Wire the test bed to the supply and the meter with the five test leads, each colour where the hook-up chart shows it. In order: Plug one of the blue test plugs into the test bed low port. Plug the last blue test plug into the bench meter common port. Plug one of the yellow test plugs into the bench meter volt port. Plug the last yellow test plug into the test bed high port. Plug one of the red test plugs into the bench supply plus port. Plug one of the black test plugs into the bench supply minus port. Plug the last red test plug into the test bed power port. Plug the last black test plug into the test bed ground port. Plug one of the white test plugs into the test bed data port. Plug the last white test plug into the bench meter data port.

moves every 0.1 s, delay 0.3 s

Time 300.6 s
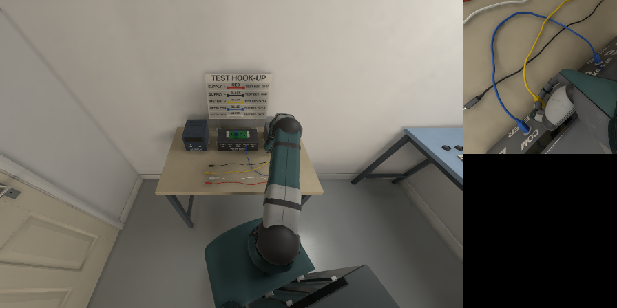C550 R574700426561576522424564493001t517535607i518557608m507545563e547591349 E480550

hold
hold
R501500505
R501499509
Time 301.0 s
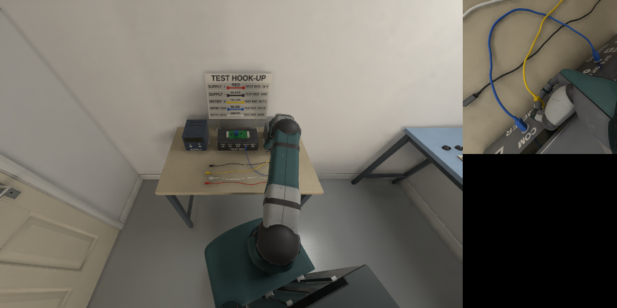C550 R573700427561576522423564493001t518535607i518557608m507545563e547593350 E480550

R500499510
R500499511
R501499510
R501500509
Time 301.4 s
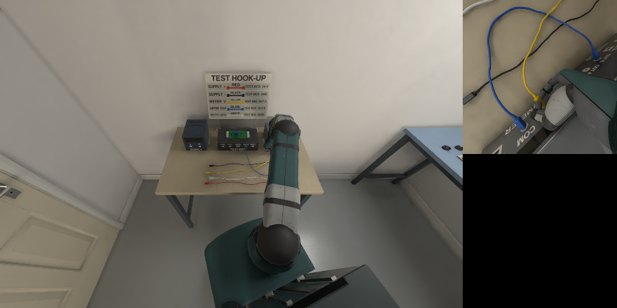C550 R574700429561576521423564492001t518535606i518557608m507545563e547594350 E480550

hold
hold
hold
R501500501
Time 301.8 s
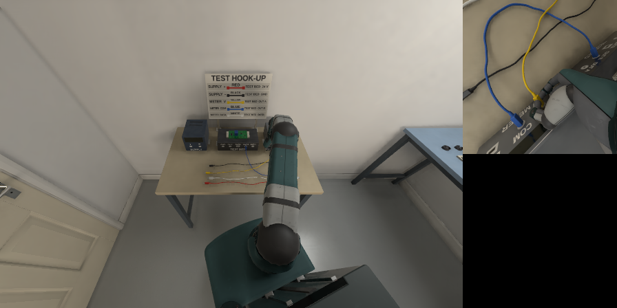C550 R573700431561576522423564492000t520535606i518556608m506545563e547597352 E480550

R501500496t500512493i503488493
R501500496t500504498i501496498
Rt501499500i500501500
Rt501497500i500503499
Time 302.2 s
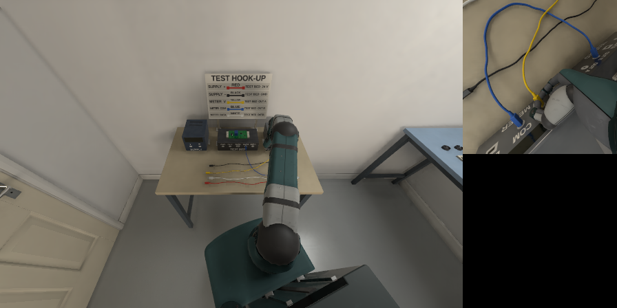C550 R573700431561576523424564492000t520535606i518557608m506545563e547596351 E480550

R501500498t501495500i499505499
Rt499493500i499509499m500499505
Rt498495500i499507500m500498507
Rt498498500m500498507
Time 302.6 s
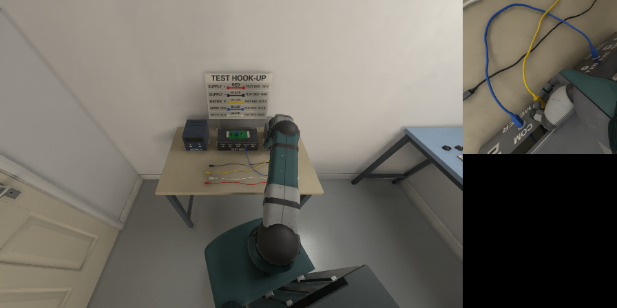C550 R574700429561576522423564493004t519533607i518559608m507545563e547595350 E480550

R499498500m500500506
R493492498500499500500m500501504
R488484494500498500500m499501503
R487477487i500499500
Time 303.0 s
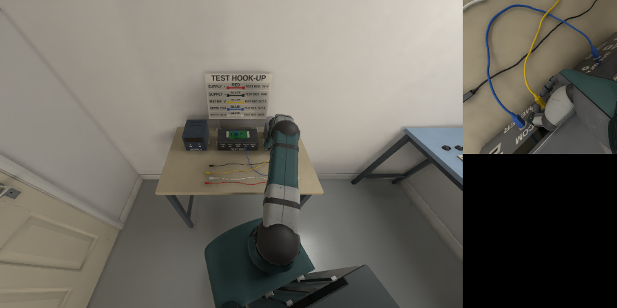C550 R574700429561576522423564493012t518528606i517566608m507542570e547594350 E480550

R486475480m500500501
R477479475503508501500
R466485474506518503500
R459490478507524505500
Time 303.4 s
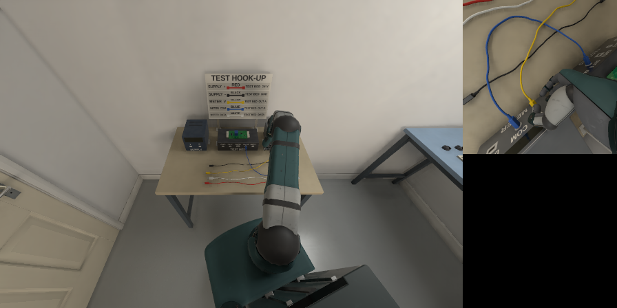C550 R570694426561576523424564492012t518528606i517566608m506543574e545586348 E480550

R456495483507525506500
R455498484508525507500
R455498483508525509500
R456498483508525510500
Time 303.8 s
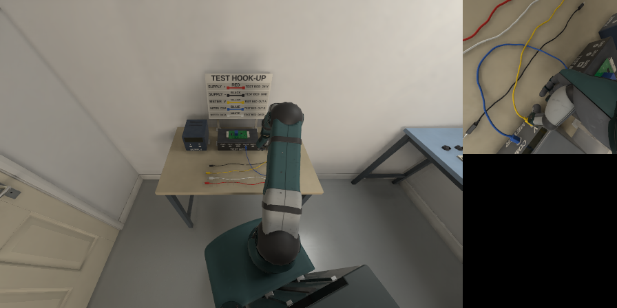C550 R556687416562577515422561514012t518528607i517566608m506543574e538571341 E480550

R456499483508525511500
R455499484507524512500
R455500484507523513500
R455501485507523514500
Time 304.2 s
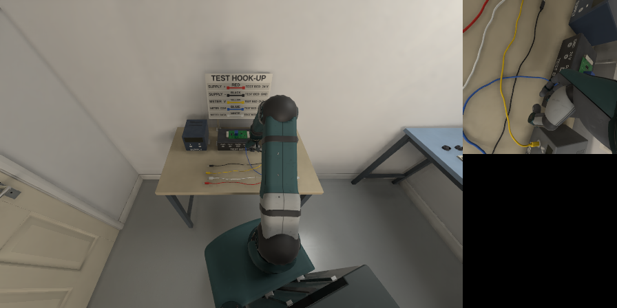C550 R537686408555583503427547550012t518528607i517566608m506543574e530563336 E480550

R455501485506523516500
R455500484505522517500
R456499482505521517500
R457500482504520518500
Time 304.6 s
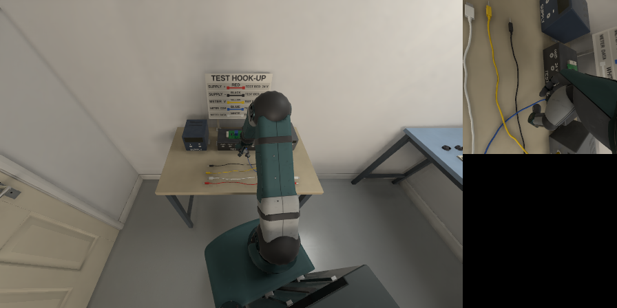C550 R515686400534594495446524580012t518528607i517566608m506543574e521557330 E480550

R457501482503520519500
R458507482503519520500
R459514482502518521500
R460522483501517521500
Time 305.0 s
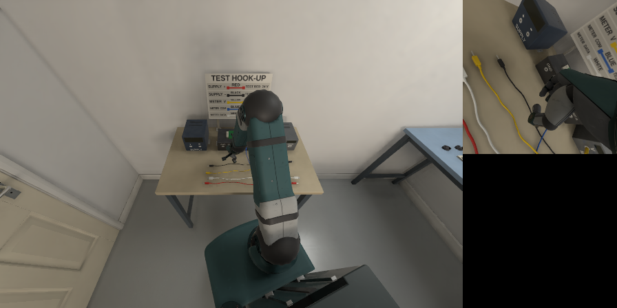C550 R498687394510599495467509594011t518528607i517566608m506543574e516555327 E480550

R463528484500515520500
R471526488499511516500
R480519492499507511500
R489509496
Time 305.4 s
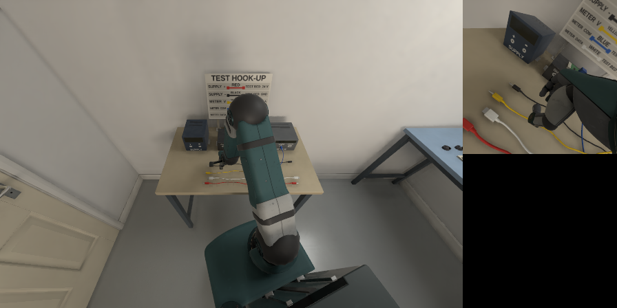C550 R478694386475597500495499600011t518528607i517566608m506543574e505562331 E480550

hold
hold
R500500500
hold
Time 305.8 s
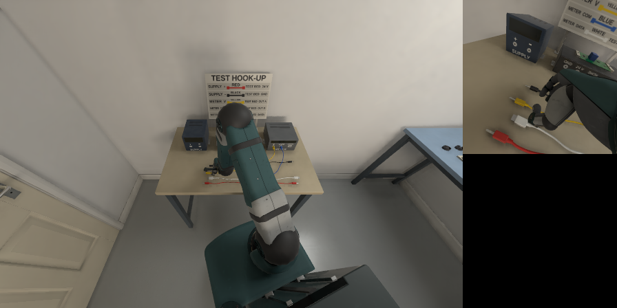C550 R470700383462593501504500600011t518528607i517566608m506543574e501567333 E480550

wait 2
R493506501500498500500
R486511502500496499500
R483514503500496499500
R484515503500496499500
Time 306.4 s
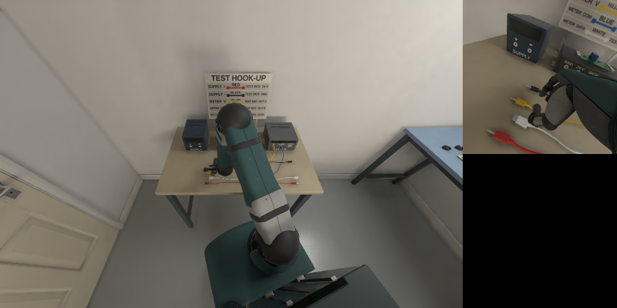C550 R469701383463593501503500600011t518528607i517566608m506543574e500569334 E480550

R489513502
R494512501500499500500
R497511500
R498508500501499500500
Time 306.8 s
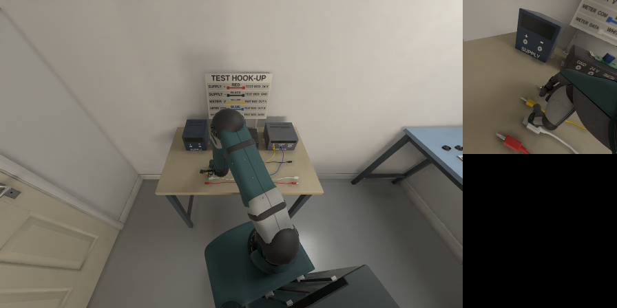C550 R463707384464593499498500600011t518528607i517566608m506543574e496574336 E480550

R499504500
R500502499500500500500
Rt500505500i501495500
hold
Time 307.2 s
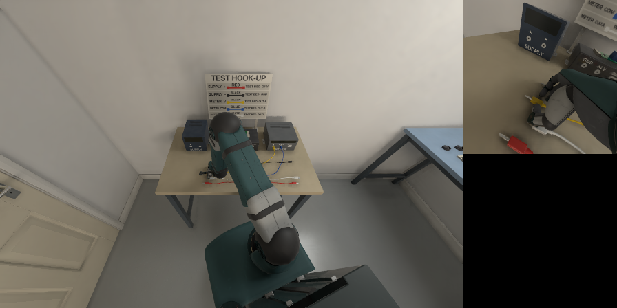C550 R461711384464593499497500600011t518528606i517566608m506543574e495577337 E480550

Rt499504500i500495500
Ri500495500
Rt499502500i500495500
Rt499502500i500495500
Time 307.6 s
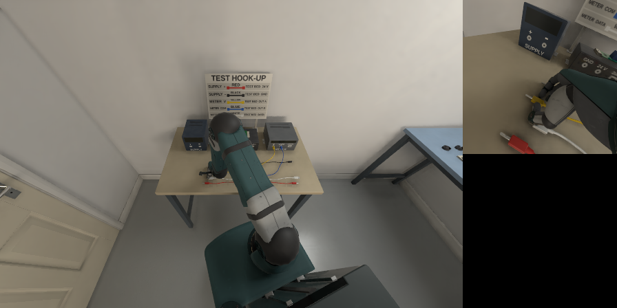C550 R461711384464593499497500600006t519531607i518562608m506543574e495578337 E480550

Rt500503500i501495500
Rt500502499i501498499
Rt501507495i502493495m500500498
Rt501513492i502488491m500500497
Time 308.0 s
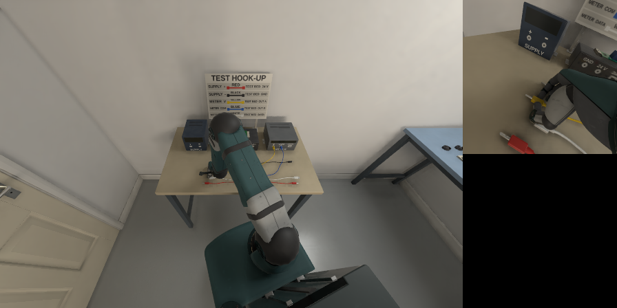C550 R462711384464593499497500600002t518533607i518557608m506543574e495578337 E480550

Rt500508496i501492495m500500497
Rt500505498i500494497m500500497
Rm500500497
Rm500500497
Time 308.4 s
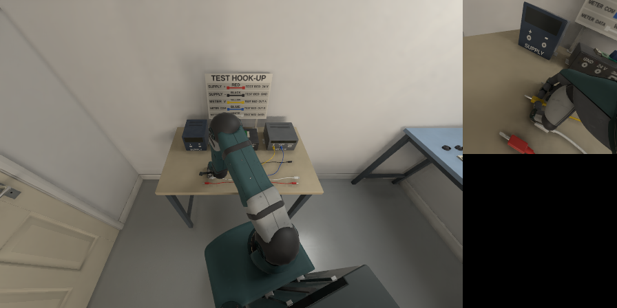C550 R462711384464593499497500600000t518534606i520556608m507543571e495578337 E480550

Rm500500497
R500498500
R500486501m500500497
R502473502500501500500
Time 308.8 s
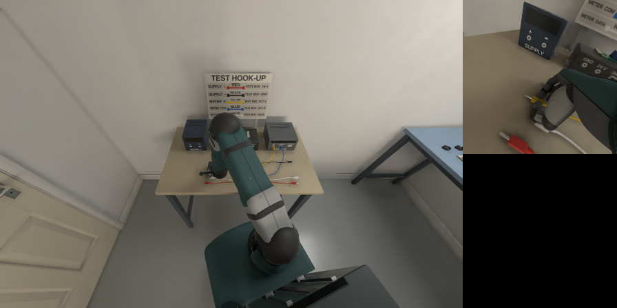C550 R462711384464593499497500600000t518534606i519556608m507544568e495578337 E480550

R509464504498505502500
R518461506495510503500m500501498
R529463512491517505500t501506497i501493496
R538469517489522507500t501507496i501492495
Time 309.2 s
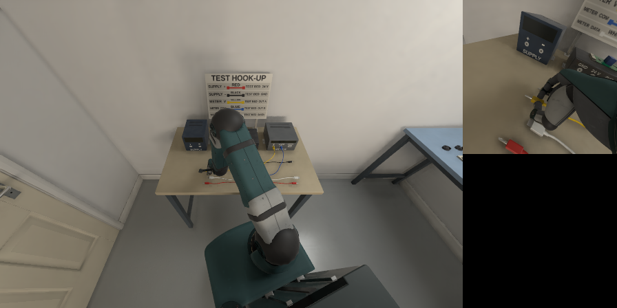C550 R463703385463593499498500600000t518534606i519556608m507544565e496573335 E480550

R542479517489524507500t501509495i501491494m500501499
R544489517489525508500t501511495i501489493
R545495517490526508500t501512494i502488492
R546499517490525507500t502513493i501487491
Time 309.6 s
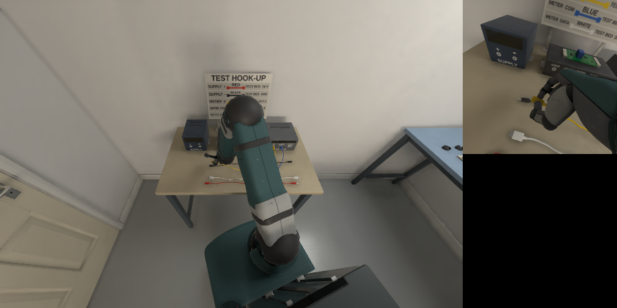C550 R475688390455589498525514596001t518534606i519556608m507545563e506559328 E480550

R547501518491525507500t502514492
R547502518491526507500t502516492i500485490
R547502519491526507500
R547501519492526507500
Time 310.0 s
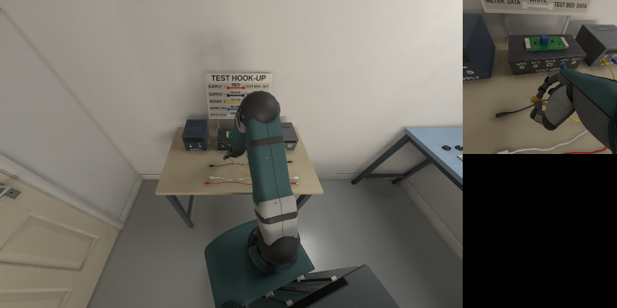C550 R496686398444583506559535573001t518534606i519556608m507545562e518557330 E480550

R547503518492526507500
R547508517492526507500
R548513518493526506500
R546518518493524506500
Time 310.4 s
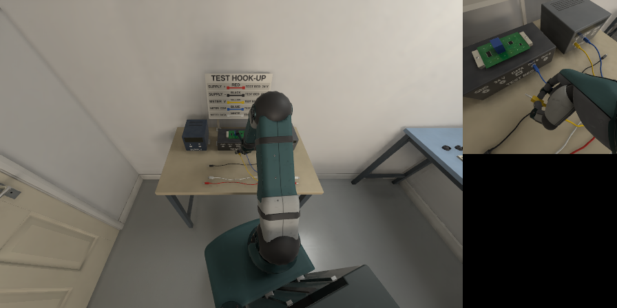C550 R513686406440578517576548544001t518535607i519556608m507545562e525559332 E480550

R535521520494519504500
R524522523497513503500
R513519521499506501500
R505515517
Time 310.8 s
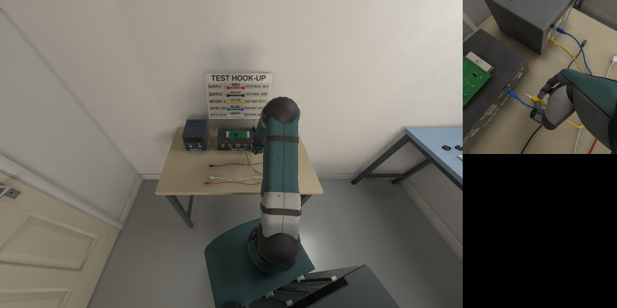C550 R531693414442575531580559508001t518535607i519556608m507545562e533566338 E480550

R501508509t502514492i503486491
Rt502513493i502487492
Rt501511494i502489493
Rt501507496i502492495
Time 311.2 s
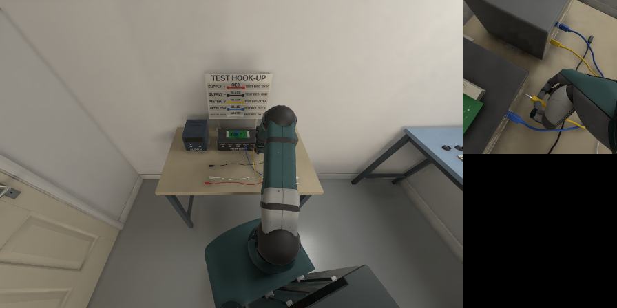C550 R536700423443575534580560501001t518535607i519556608m507545562e536576344 E480550

hold
Ri498492495
hold
hold
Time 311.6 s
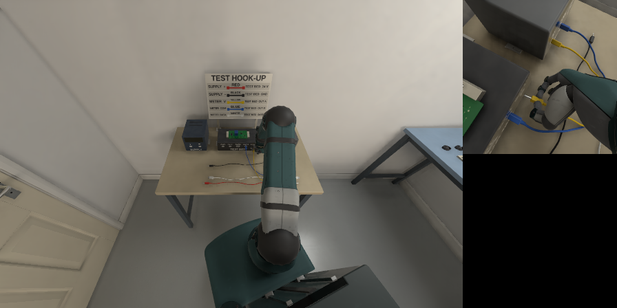C550 R536700423443575534580560501001t519534606i521555608m507545562e536577345 E480550

hold
hold
hold
hold
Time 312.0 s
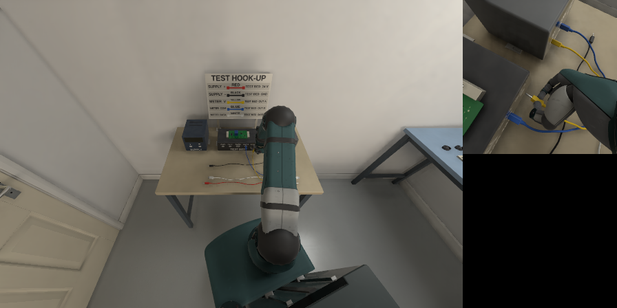C550 R536700423443575534580560501001t519534607i519555608m507545562e536577345 E480550

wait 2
R501500501500499499500
R501499503501496499500
R501499503502495498500
R500499503502495498500
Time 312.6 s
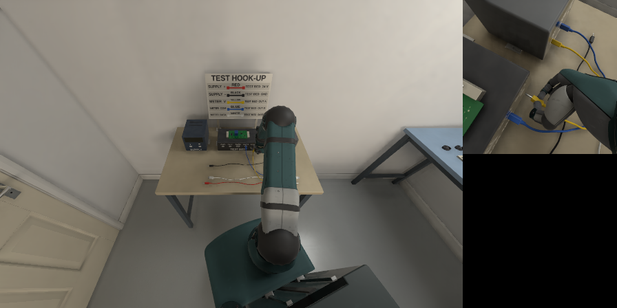C550 R536700423443575534580560501001t519534606i519555608m507545562e536577345 E480550

R500499504
R500500505
R500500505
R500500506
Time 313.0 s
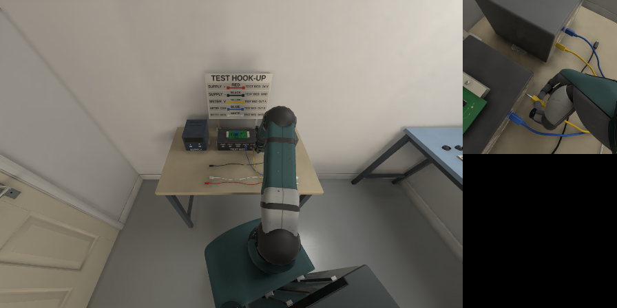C550 R536700424443576532581558508001t519534606i519555608m507545562e537577345 E480550

R500500505t500509496i502491495
Rt500511495i502490494
Rt501513494i503488493
Rt501514493i503487492
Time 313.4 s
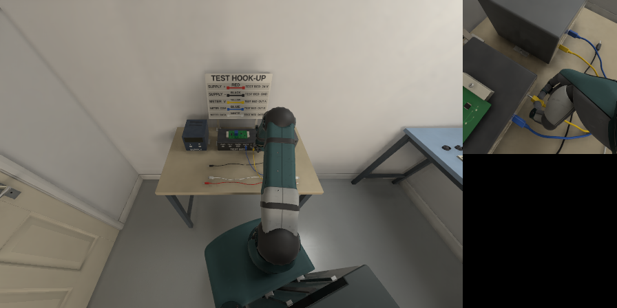C550 R536700427443576532581558508001t519534606i519555608m507545562e537579346 E480550

R499500501500499500500t501516492i503486491
Rt501516491i503485490
R500500501
hold
